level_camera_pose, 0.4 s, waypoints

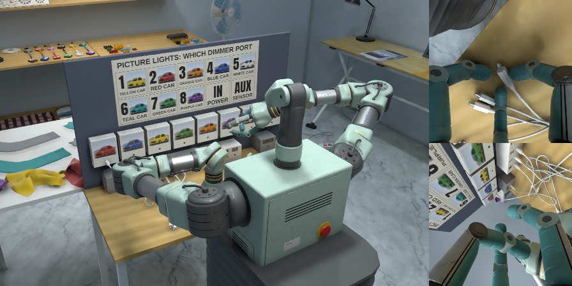R 66 665 1378, -85 49 18, 4 41 -91, 29, tips 0 28 103, 16 10 147, -17 10 146. L 0 923 1200, 0 100 -1, -97 0 -22, 28, tips 0 22 132, 19 -11 133, -19 -10 132. Base. Camera 924, 0 47 88, 100 0 0
R517666594415549518504541409029t500500500i500500500m500500500 L500731550500600499403500478028t500500500i500500500m500500500 B500500500

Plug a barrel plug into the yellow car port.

Rt500500499 L500731549500600499403500478028
